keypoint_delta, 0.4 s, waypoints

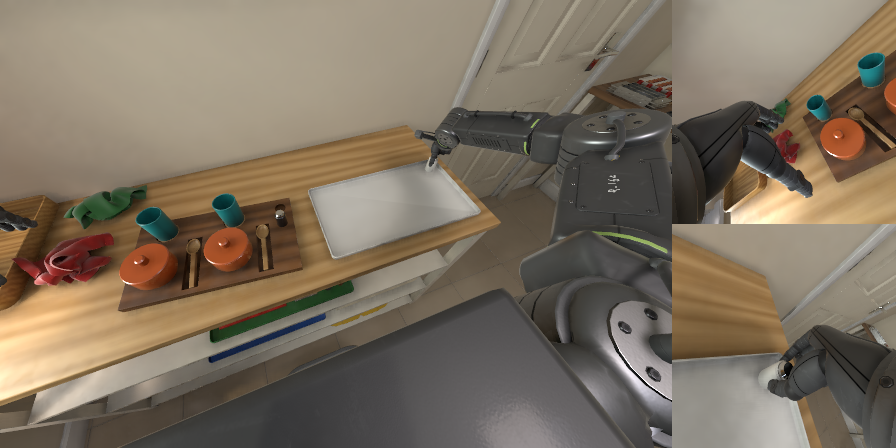R 325 497 610, 0 100 0, 43 0 90, 15, tips 13 20 104, 12 56 105, 5 38 53, -8 36 47, -18 35 43. L -477 292 157, 0 100 0, 34 0 -94, 81, tips 13 10 103, 18 -89 104, 3 -90 105, -11 -90 102, -24 -88 86. Base. Head -20 55. Camera 1403, 0 82 57, 100 0 0

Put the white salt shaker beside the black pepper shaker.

R488476493506500513494500487t501514496i502487496m500500500r500500500l500500500 L500500500 B500500500 E501500
